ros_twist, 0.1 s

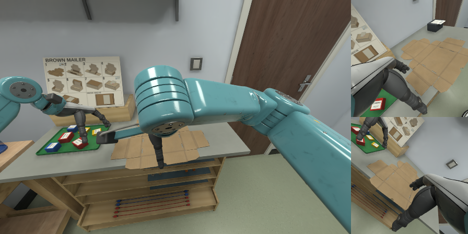R 410 2 1085, 0 0 -100, 100 0 0, 96, tips 15 -12 123, 21 106 124, 4 106 125. L 552 247 1047, -26 -30 -92, -95 28 17, 96, tips 15 12 123, 21 -106 124, 4 -106 125. Base. Head -7 34. Camera 169 -11 1349, 82 -11 -56, -13 -99 0

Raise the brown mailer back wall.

right_twist: {linear: {x: 0.000, y: 0.000, z: 0.000}, angular: {x: 0.00, y: 0.00, z: 0.00}}
right_gripper: {position: 0.096}
right_thumb: {thumb_x: 0.000, thumb_y: 0.000, thumb_z: 0.000}
right_index: {index_x: 0.000, index_y: 0.000, index_z: 0.000}
right_middle: {middle_x: 0.000, middle_y: 0.000, middle_z: 0.000}
left_twist: {linear: {x: 0.079, y: -0.052, z: -0.015}, angular: {x: 0.41, y: -0.08, z: -0.11}}
left_gripper: {position: 0.096}
left_thumb: {thumb_x: 0.000, thumb_y: 0.000, thumb_z: 0.000}
left_index: {index_x: 0.000, index_y: 0.000, index_z: 0.000}
left_middle: {middle_x: 0.000, middle_y: 0.000, middle_z: 0.000}
cmd_vel: {linear: {x: 0.000, y: 0.000}, angular: {z: 0.00}}
head: {pan: 0.00, tilt: 0.00}
